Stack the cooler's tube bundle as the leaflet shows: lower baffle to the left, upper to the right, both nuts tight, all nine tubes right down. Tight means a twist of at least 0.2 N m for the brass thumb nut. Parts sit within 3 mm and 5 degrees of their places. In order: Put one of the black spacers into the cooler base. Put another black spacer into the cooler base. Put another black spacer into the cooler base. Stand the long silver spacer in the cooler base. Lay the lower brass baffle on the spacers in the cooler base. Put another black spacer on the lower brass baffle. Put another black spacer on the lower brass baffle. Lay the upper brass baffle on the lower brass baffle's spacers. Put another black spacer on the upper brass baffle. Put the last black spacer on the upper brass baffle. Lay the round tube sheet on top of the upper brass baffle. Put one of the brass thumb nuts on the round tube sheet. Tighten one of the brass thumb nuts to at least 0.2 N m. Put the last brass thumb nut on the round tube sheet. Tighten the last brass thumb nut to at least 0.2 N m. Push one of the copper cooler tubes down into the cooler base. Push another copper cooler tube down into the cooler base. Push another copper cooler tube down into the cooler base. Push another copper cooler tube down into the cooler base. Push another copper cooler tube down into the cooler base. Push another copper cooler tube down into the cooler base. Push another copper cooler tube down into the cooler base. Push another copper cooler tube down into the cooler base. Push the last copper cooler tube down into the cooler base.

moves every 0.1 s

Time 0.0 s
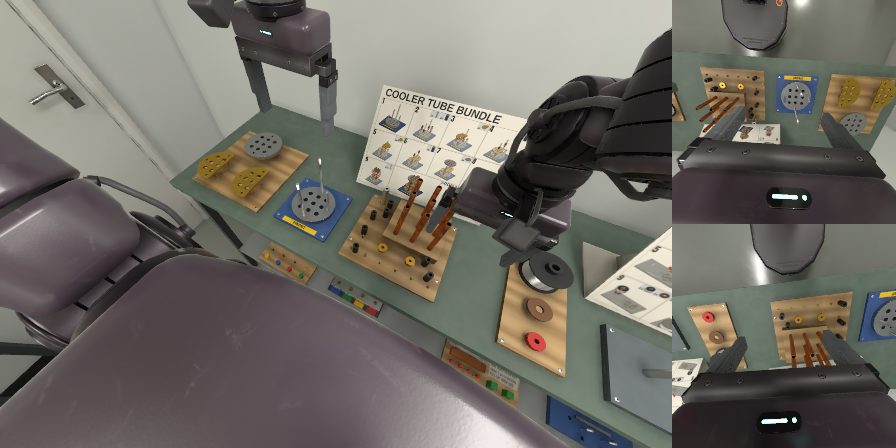C559 R553586287500600500415500553110e572482216 L483556327500600500415500553110e418490287 E531558

R500499498 L500499498
R500497498 L500497498
R500492499e500492502 L500491498e502492501
R500484499e500484503 L501484498e501483502
R500478498e500479501 L501478499e502478501
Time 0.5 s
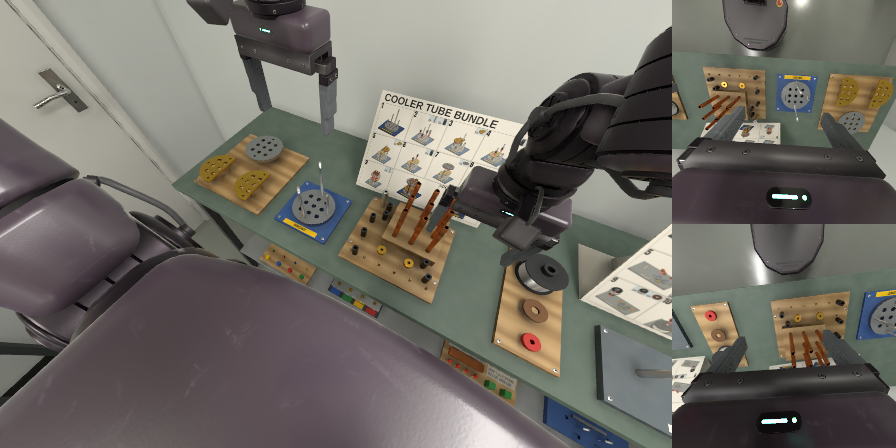C559 R553586287500600500415500553110e572483216 L483556327500600500415500553110e419491286 E531558

R500474498e500479499 L500474498e504477499
R501475498e500480499 L500474498e504477499
R501478498e500480501 L500478498e502479501
R500480499e500480502 L500480499e502480501
R500481499e500481503 L500480499e502480502
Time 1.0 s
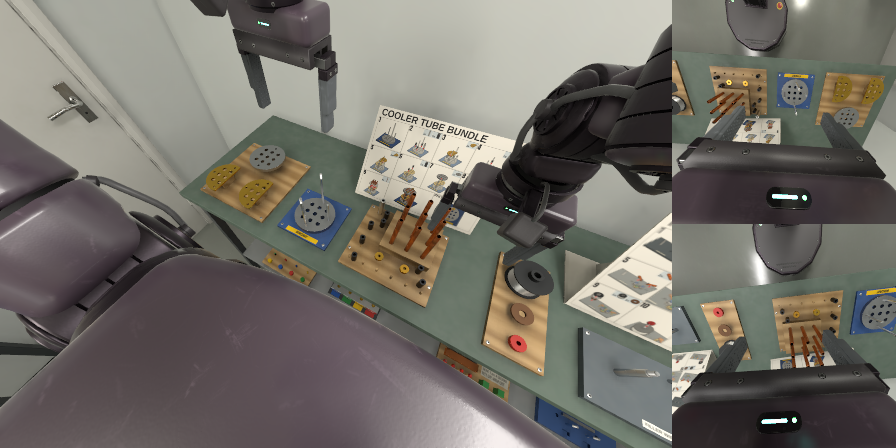C559 R553584288500600500415500553110e572483215 L483554327500600500415500553110e419490286 E531558

R500482499e500481502 L500481498e501480502
R500480498e500480502 L500480498e501480501
R500481498e500480502 L500480498e501480502
R500485498e501481505 L500485498e499482505
R501493498e501489505 L501493498e500489505
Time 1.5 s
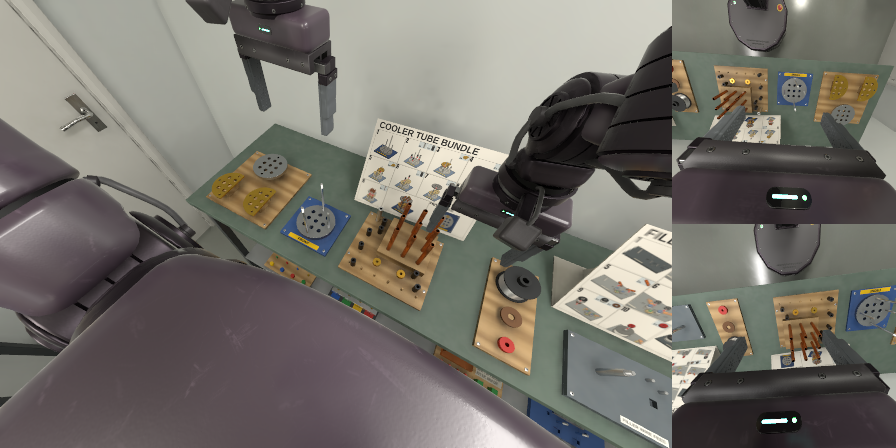C559 R553586287500600500415500553110e572483216 L483556327500600500415500553110e419490286 E531558

hold
hold
hold
hold
hold
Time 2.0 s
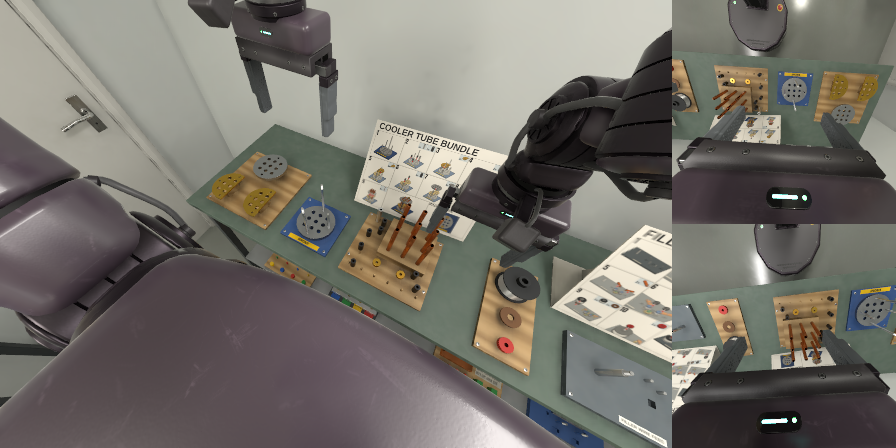C559 R553587287500600500415500553110e572482216 L483556327500600500415500553110e418490287 E531558

B500503500
B499510501
B497518501
B496526502
B496533502
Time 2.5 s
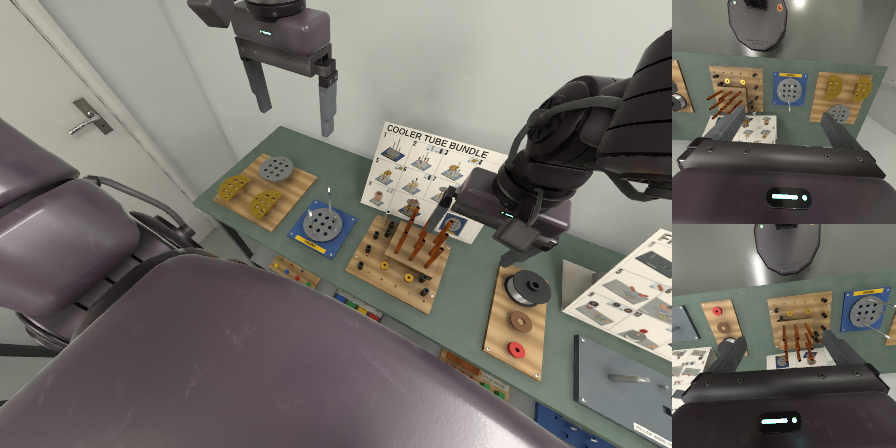C559 R552587288500600500415500553110e572482216 L483556327499600500415499553110e419490286 E531558

B495540503
B494545503
B493550503
B493553503
B493556504
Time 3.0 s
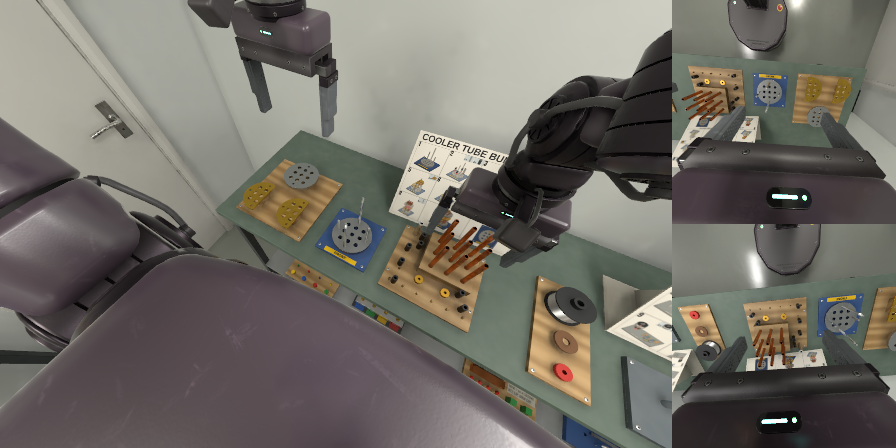C559 R553587287500600500415500553110e575482215 L483556327500600500415500553110e421490285 E531558

B492557504
B492557504
B493556504
L500499498 B493554504
B493551504
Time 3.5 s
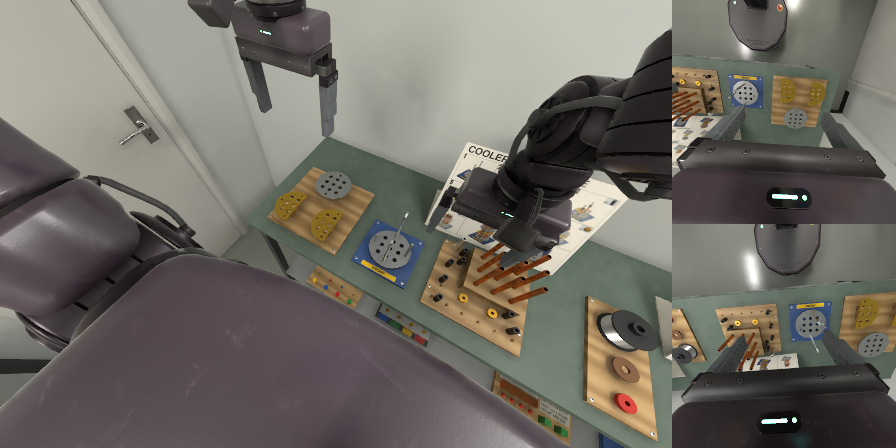C559 R553586287500600500415500553110e575482215 L483556327500600500415500553110e422490285 E531558

B494547503
B495541502
B495535502
B496528502
B497521502
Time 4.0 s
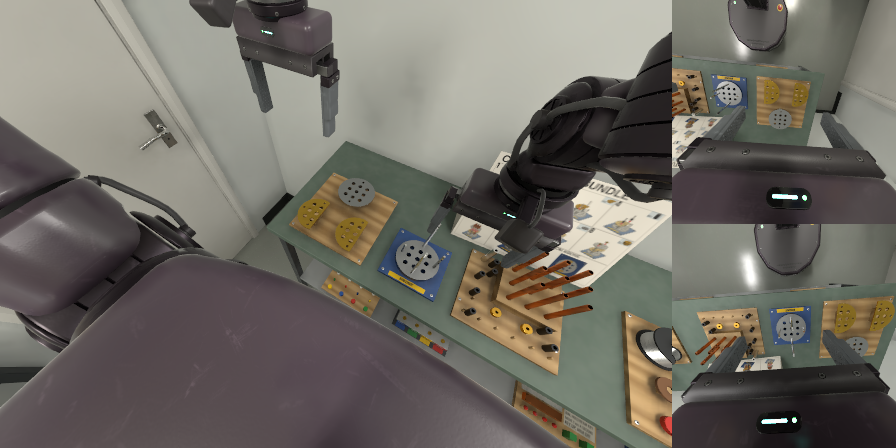C559 R554586287500600500415500553110e575482215 L484556327500600500415500553110e421490286 E531558

B499513501
hold
hold
R502500498
hold
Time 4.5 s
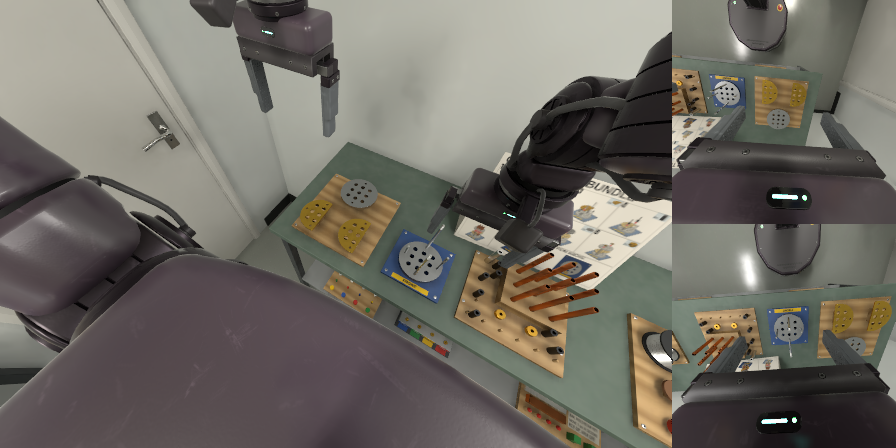C559 R553587287500600500415500553110e572482216 L484556327499600500415500553110e418490287 E531558

hold
hold
E491499
E467498
R502500498 L502499498 E435496
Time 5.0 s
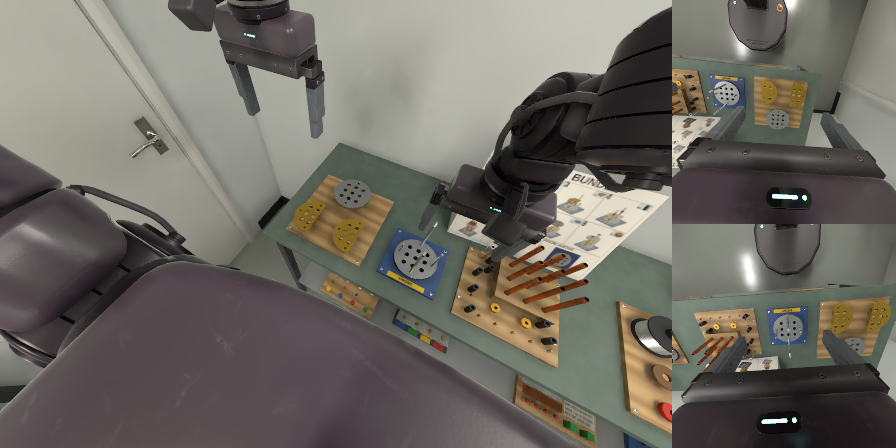C559 R548587291500600500411500546110e573482222 L476556326500600500411500546110e415490280 E527558

E409495
E400494
E412495
E441497
hold
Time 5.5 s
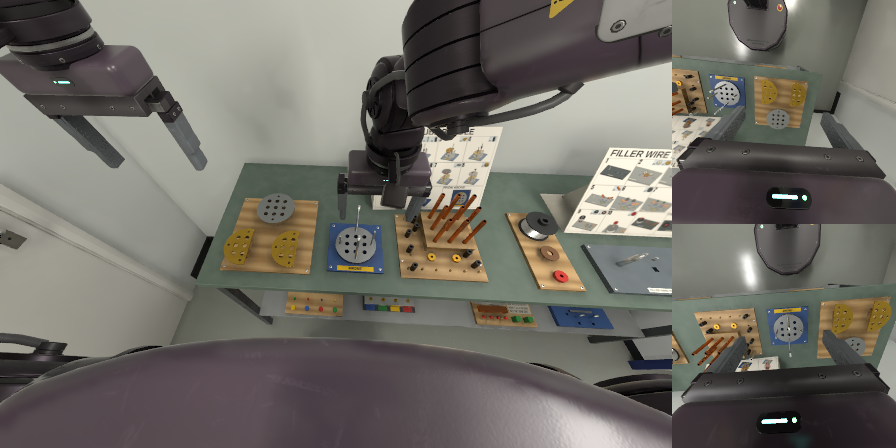C557 R516587306500600500400500503110e568482255 L436557306500600500400500503110e400490238 E501556

hold
hold
hold
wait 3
L500499499
L496500499501500500500
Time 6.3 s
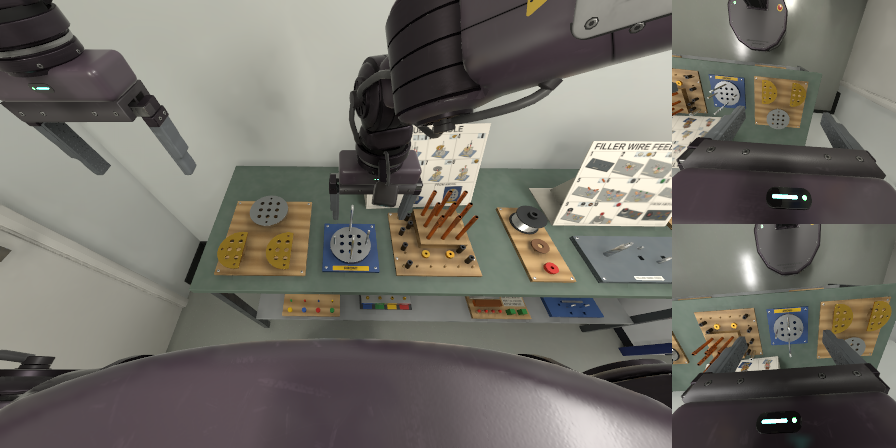C557 R514587307500600500400500501110e568482256 L434557305500600500400500501110e400490236 E500556

L491500500502500499500
L486501501503499498500
L480503502504499498500
L475505501504500498500e487510488
L472507501505500497500e485513486
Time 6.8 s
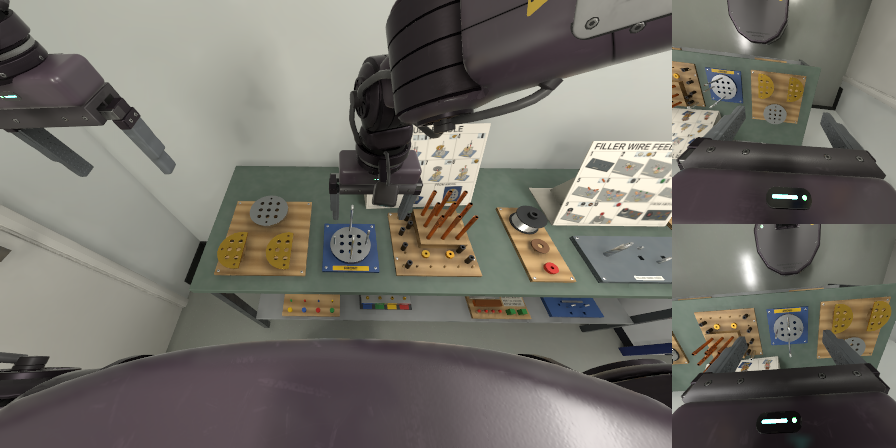C557 R514587307500600500400500501110e568482256 L424558306504600505400503500110e394495231 E500556

L470510501506500497500e482518486
L470514500506501497500e480522487
L470519500505502496500e479525488
L473525500505503496500e478529489
L477531500505505496500
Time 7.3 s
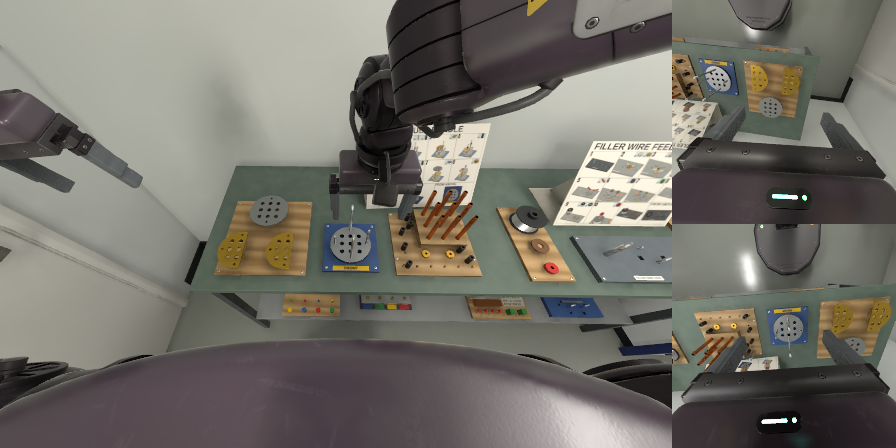C557 R514587307500600500400500501110e568483256 L407568307512598515401512504110e382509224 E500556

L483535500505507496500
L490539501504509497500e480538499
L498542502504511497500e482540505
L506544504504513497500e484541508
L515544506504514498500e486541512
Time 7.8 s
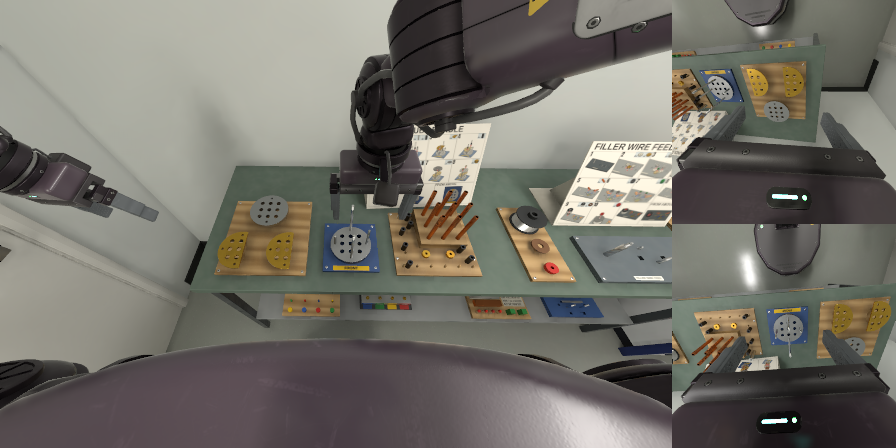C557 R515587307500600500400500501110e568482256 L403591309524595519405519524110e372530223 E500556

L522543506503516499500e489539519
L528541507503519500500e492537525
L533538507504520501500e495534527
L537534507505521502500e498531528
L538529506505521503500e500528529
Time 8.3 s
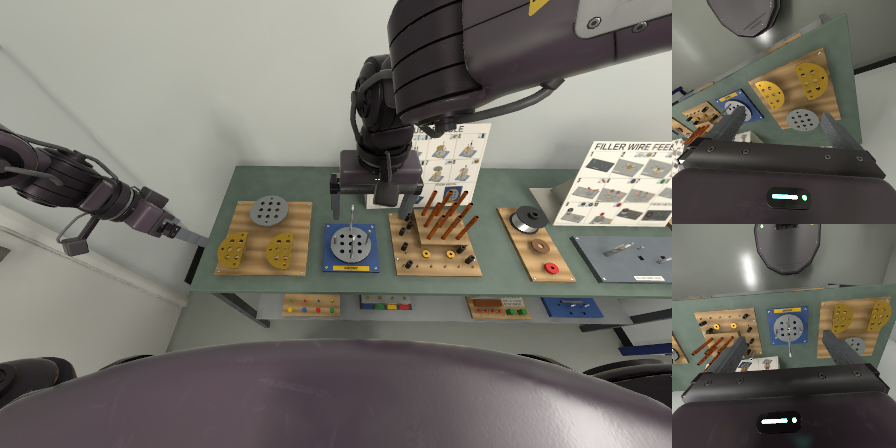C557 R515587307500600500400500501110e568483256 L417611313530594516418517554110e368550236 E500556

L537526503505521504500e502524531
L535522503505521505500e504518532
L533519502505520505500e506512531
L529515501505519506500e507509529
L525513499504518506500e507505526
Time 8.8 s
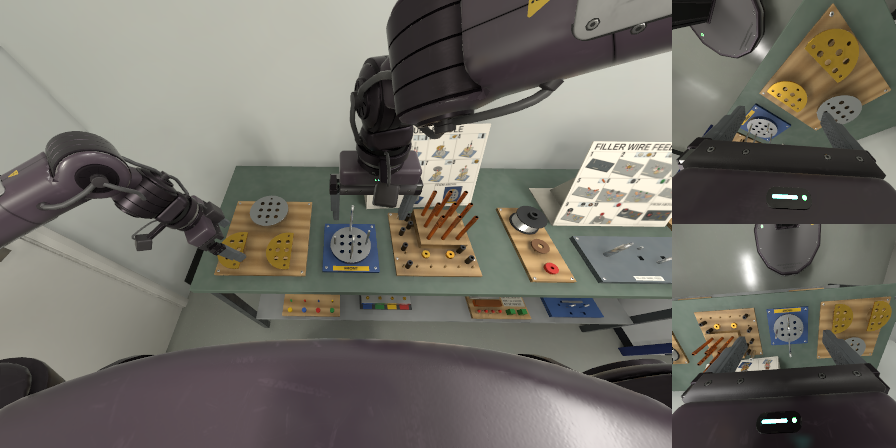C557 R515587307500600500400500501110e568482256 L437626316527595513448503585110e370559252 E500556

L521511499504516505500e508503524
L518508499504513504500e507502519
L514506498503510504500e506502516
L510504498502508503500e505502512
L506503499502505502500e503501507
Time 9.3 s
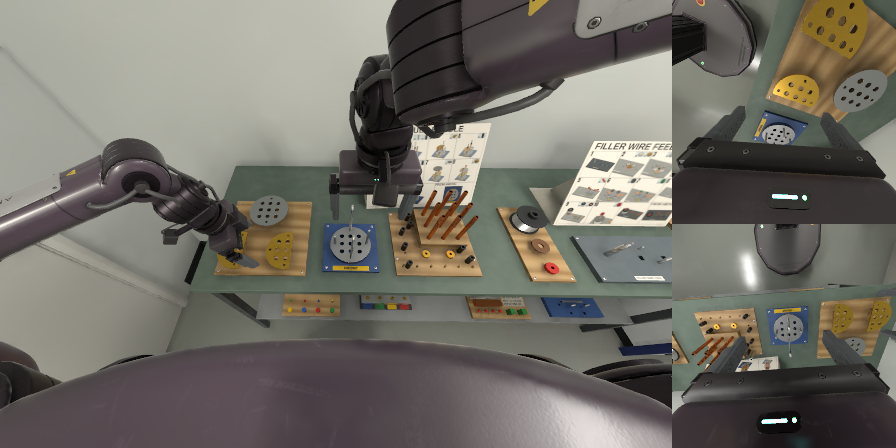C557 R514587307500600500400500501110e568482256 L445630315522597513469495595110e373560261 E500556

L503501499501502501500e503499506
hold
hold
hold
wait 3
L502499498
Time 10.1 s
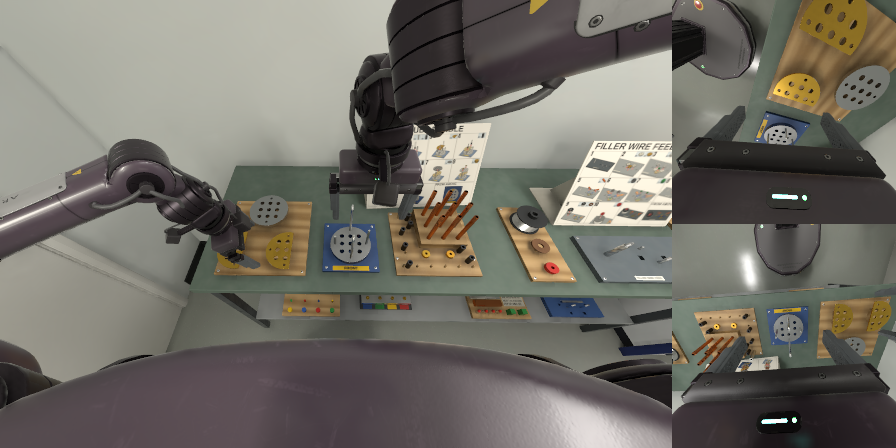C557 R514587307500600500400500501110e568482256 L446631315522597513472494596110e374559262 E500556

hold
hold
R505495499498508500500e508504510 L505496507500511502496
R509493500495516501460e519510518 L509495516499522503500e514495529
R515505503493519501460e523517525 L511499521498527504500e518488535
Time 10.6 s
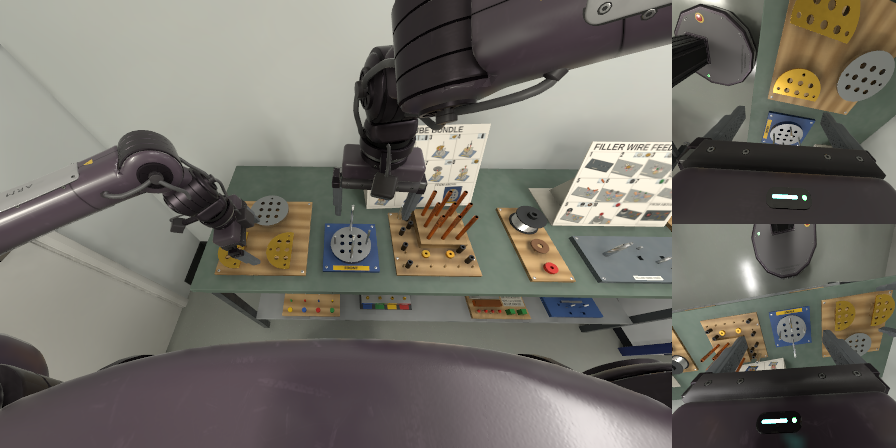C557 R516586307500600497401500513110e573485260 L448630319522597509488494599110e377559268 E500556

R520519504493521502460e526524531 L511504522499530504500e520483535
R522530504493523502500e528528531 L509508519500532504500e521480532
R523537503494522502460e525529527 L506512514501532505500e522479529
R523541502495520503460e528535526 L503514508501532505500e522480525
R523542503495519503460e533544526 L502515505502532504500e521487522
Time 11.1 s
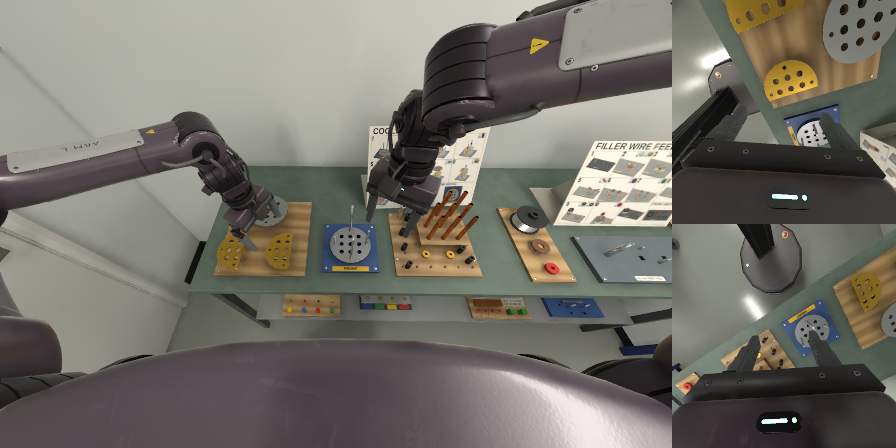C557 R527603309491599485414500552070e588500273 L452636328514599496547496588106e388548283 E500556

R523543504495518503460e535551522 L502518505502532504500e519496519
R523544506496518504500e534553515 L501521505502532504500e519502517
R523544507497518504500e531551507 L501524504503532504500e517504515
R523543505497518504500e527548501 L501526502504532503500e516505513
R522542505497518504500e523543497 L500528500504532503500e513511510
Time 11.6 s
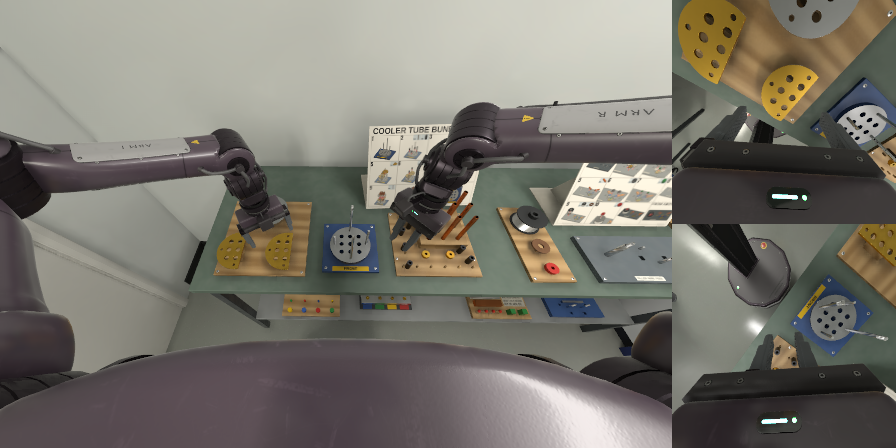C557 R538625312479596482435500576030e607528279 L452647331505600494587498549106e397548291 E500556

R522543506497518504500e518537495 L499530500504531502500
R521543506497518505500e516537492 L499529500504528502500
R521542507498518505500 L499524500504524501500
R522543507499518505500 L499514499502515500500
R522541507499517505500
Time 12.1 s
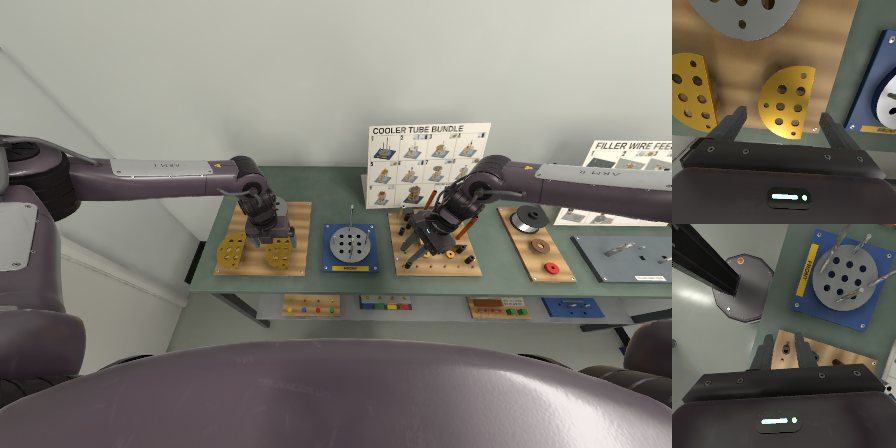C557 R552652316464592487468500595030e615547274 L452662331500600500600500498106e401553294 E500556

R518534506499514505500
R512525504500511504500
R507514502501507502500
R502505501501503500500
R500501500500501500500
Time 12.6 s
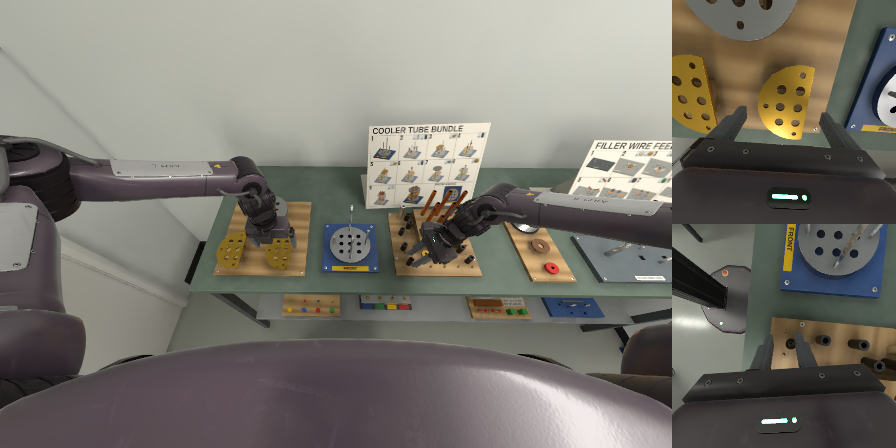C557 R558664319457590493485500599030e617553271 L451662331500600500600500497106e400553294 E500556

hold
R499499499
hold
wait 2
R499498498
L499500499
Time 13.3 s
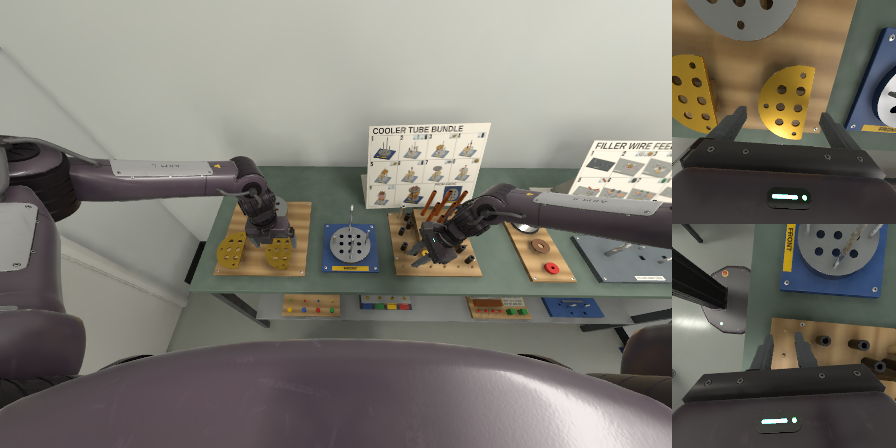C557 R558664319457590493485500599030e617553271 L451662331500600500600500498106e400553294 E500556

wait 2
L499499499
hold
R499498502500505500500
R498497507500513500500
R498497511500519500500
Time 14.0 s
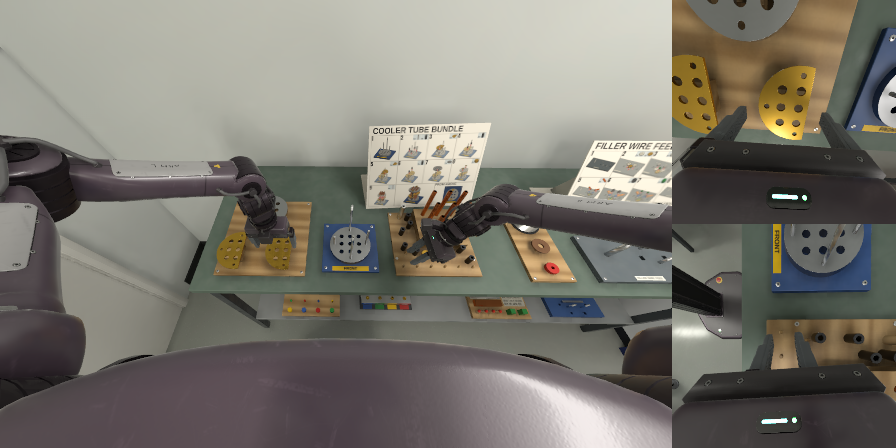C557 R558663321456590499498500600030e618554270 L451662331500600500600500498106e400553294 E500556

R498497513500523500500
R498496513501524500500
R499497513501524500500
R499498512500524500500
R499498511500524500500
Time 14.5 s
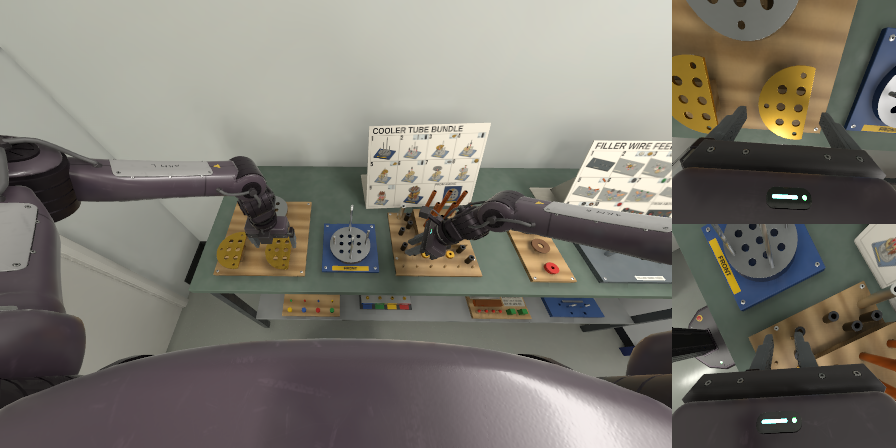C557 R557662329460590519543500590030e621556265 L451662332500600500600500498106e400553294 E500556

R499498511500524500500e499500502
R500499513500524500500e497502505
R500501512500522499500e496503507
R500504509500519499500
R499504506501514500500
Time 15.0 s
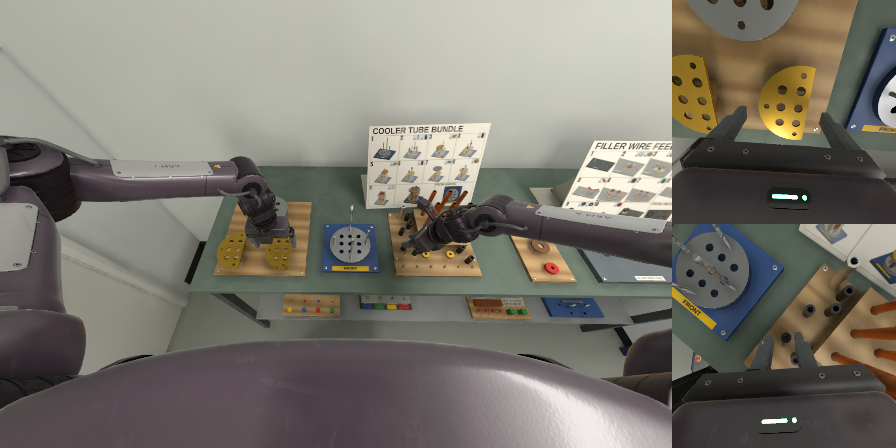C557 R558664335471590532575500566030e620558266 L451662332500600500600500498106e400553294 E500556

R500502502501507500500
R500500499500503500500
hold
hold
hold
R499507500
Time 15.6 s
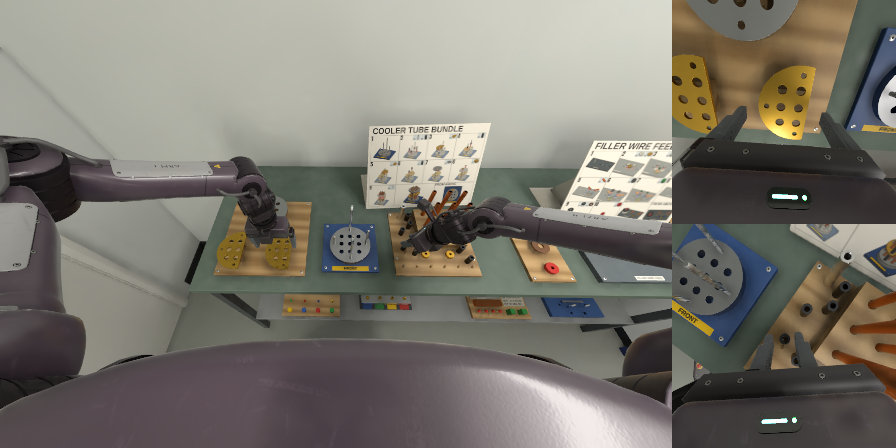C557 R558664336473590534578500562030e620558267 L451662332500600500600500498106e400553294 E500556

R499514500
R500516499
R500515499500500500480
R499511498
R499507498
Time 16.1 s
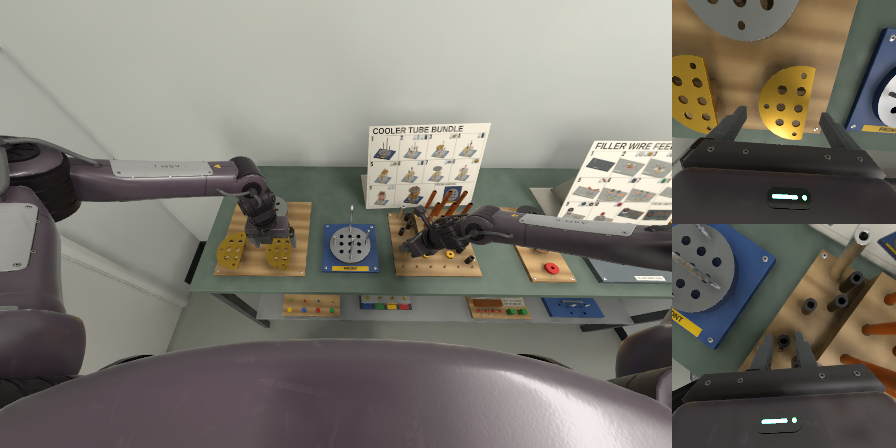C557 R558672336473590534578500562028e618562270 L451662331500600500600500498106e400553294 E500556

R500503499
hold
hold
R500501499500500500493
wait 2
R500491499
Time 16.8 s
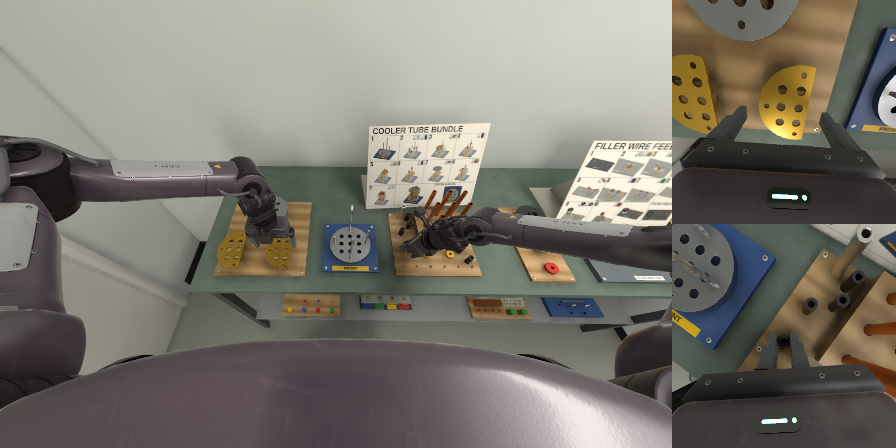C557 R558673336472590534578500562017e618562270 L451662332500600500600500498106e400553295 E500556

R498479499
R489468503
R478463506500501500500
R470463509500505499500
R466465511500509499500e484490524
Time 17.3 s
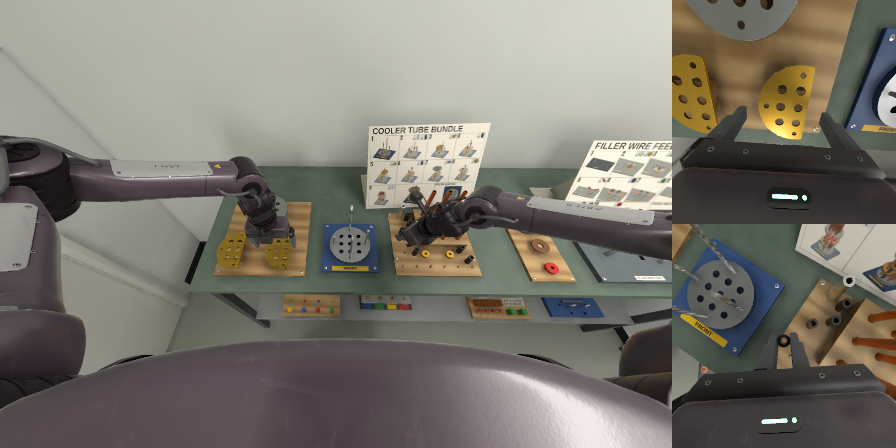C557 R551659338473590535579500561017e617557271 L451662332500600500600500498106e400553295 E500556

R464466512500510500500e480489527
R464467512500509500500
R464467511500508500500
R464467511500508500500
R463467512500509500500
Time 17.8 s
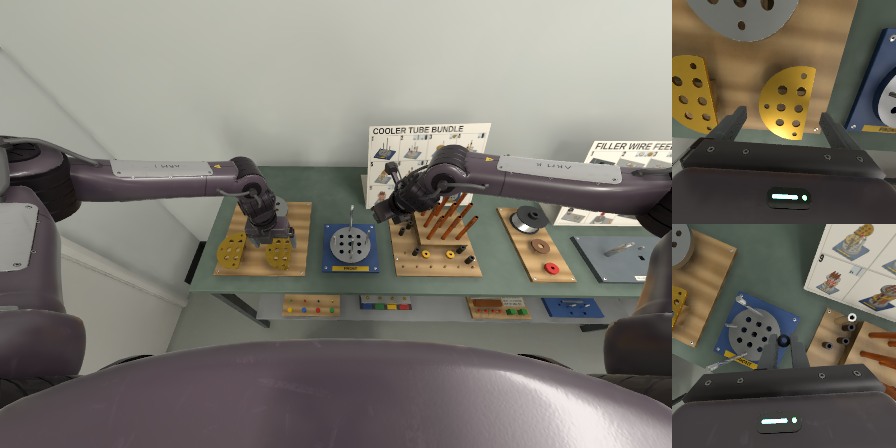C557 R530639346480590539589500545017e606551285 L451662331500600500600500498106e401553294 E500556

R463469512500510500500
R463472512500509500500
R464478511500507500500e461488523
R478493506
R493507501
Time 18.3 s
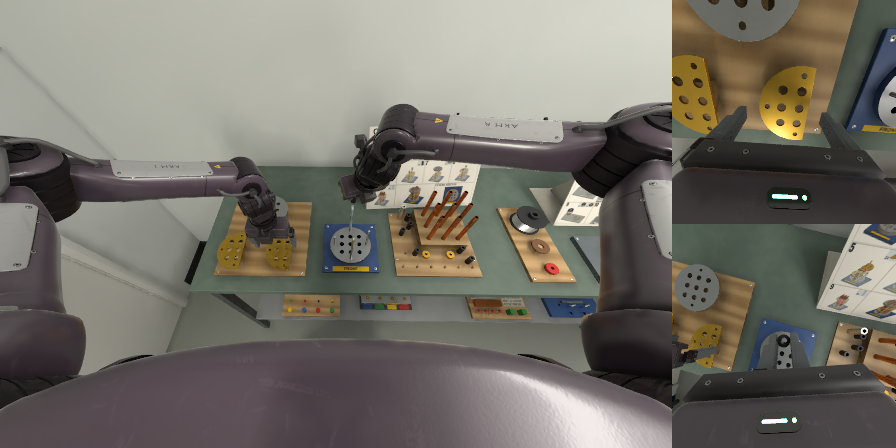C557 R512627352486590541595500532017e589546297 L452662331500600500600500498106e401553294 E500556

R501510499
R503505498
R502502498
hold
R500500499
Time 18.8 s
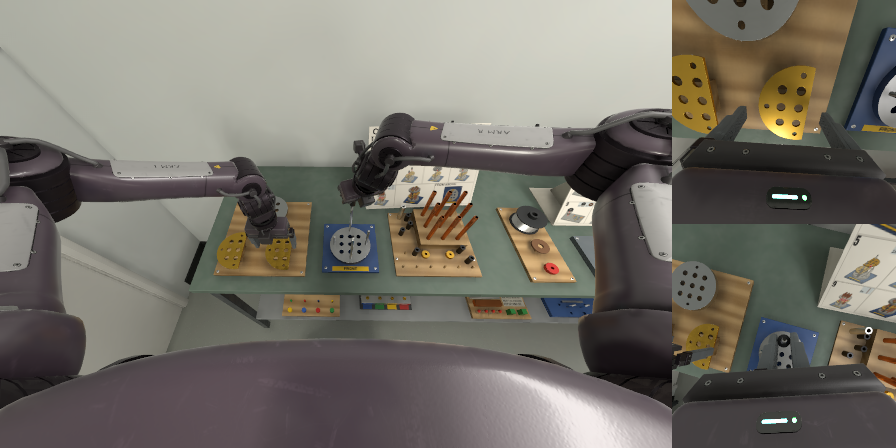C557 R512630352486590541595500532017e589548297 L451662331500600500600500498106e400553294 E500556

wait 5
R501499499
hold
hold
hold
R500502498
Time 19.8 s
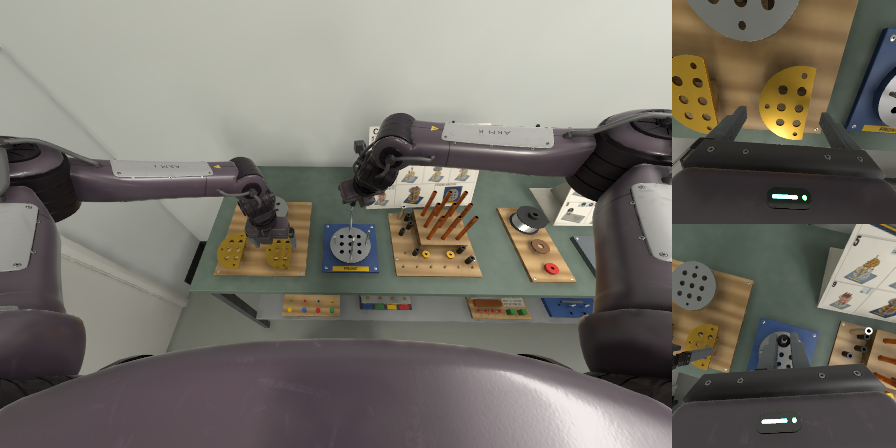C557 R512630353486590541595500532017e589548297 L451662331500600500600500498106e401553294 E500556

R500505499
R501507499
R501506499
hold
hold
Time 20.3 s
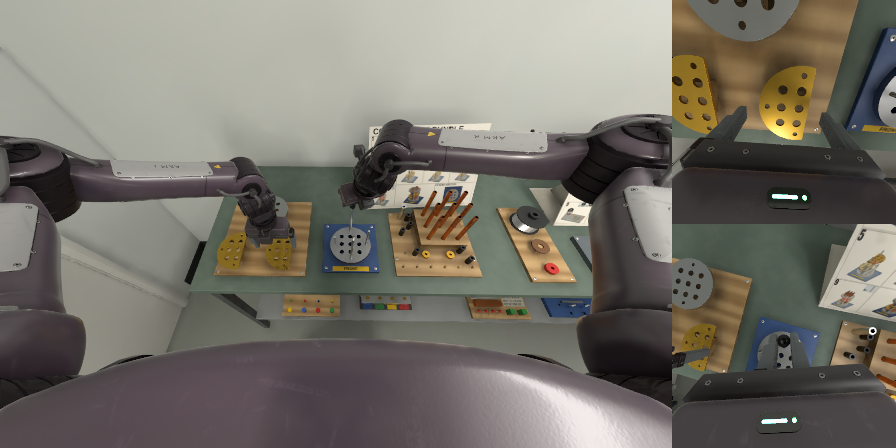C557 R512633353486590541595500532017e589549297 L451662331500600500600500498106e401553294 E500556

hold
R501508498
R501519498
R500528499
R500534499
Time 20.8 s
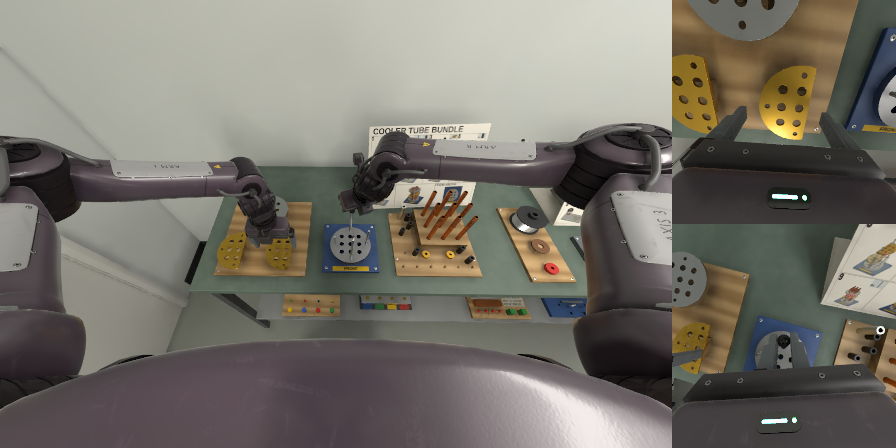C557 R512641353486590541595500532017e588553298 L451662331500600500600500498106e401553294 E500556

R501537499
R501537498
R501536498
R501534499
R501526499
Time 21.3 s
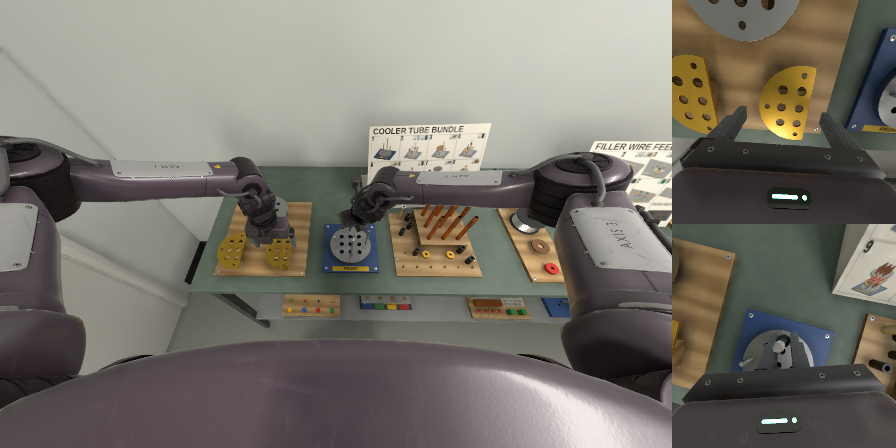C557 R512662353486590541595500532017e585564298 L452662331500600500600500498106e401553294 E500556

R501518499e492507502
R501511499e493504502
R501506499500500500512
hold
R501501498
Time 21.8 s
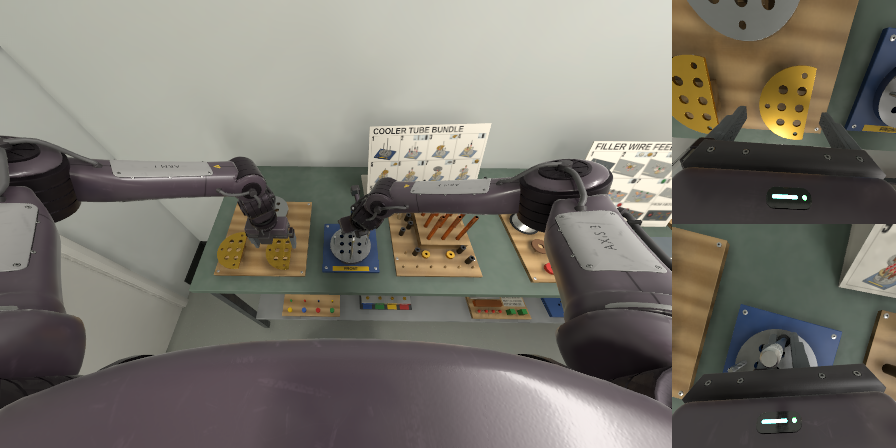C557 R513668353486590541595500532017e583567299 L452662331500600500600500498106e401553294 E500556

hold
hold
R500499499
hold
hold
R500487499
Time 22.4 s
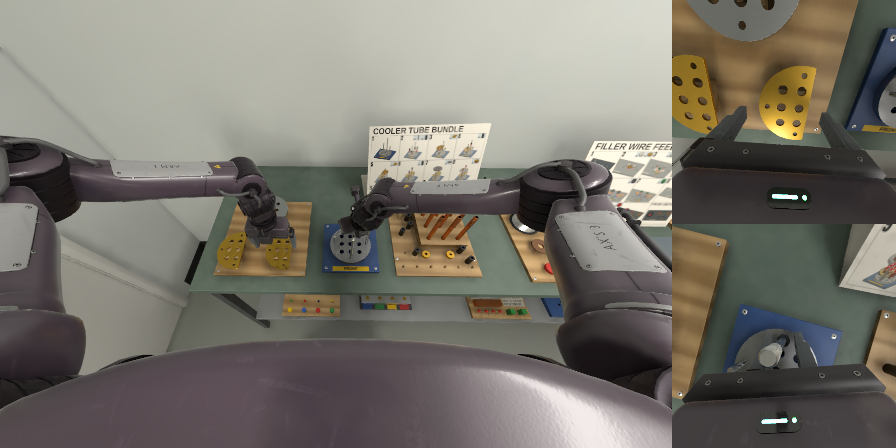C557 R513668352486590541595500532029e583567298 L452662331500600500600500498106e401553294 E500556

R501473499
R501460499
R500451499
R500445499
R502445499
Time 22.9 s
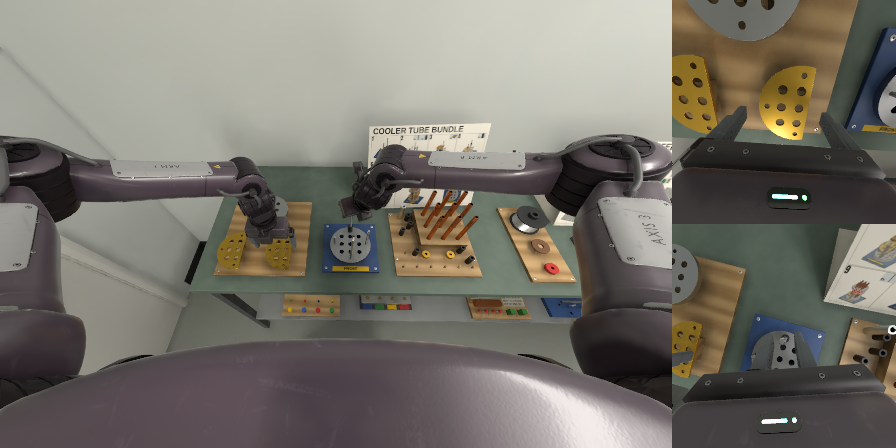C557 R513643352486590541595500532029e588556298 L451662331500600500600500498106e401553294 E500556

R509450499e509475497
R520458499500502499500e514478492
R533483499500509500500e518492490
R543511499500517500500e518504488
R545529499500518500500
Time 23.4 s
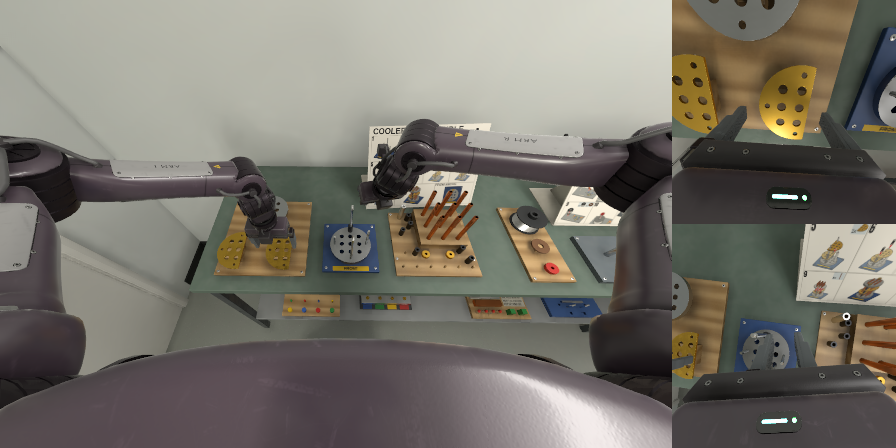C557 R526632353492590543598500519029e597549293 L452662331500600500600500498106e401553294 E500556

R542535499500515500500
R540538498500513500500
R540538498500513500500
R539538498500513500500
R537537497500512500500
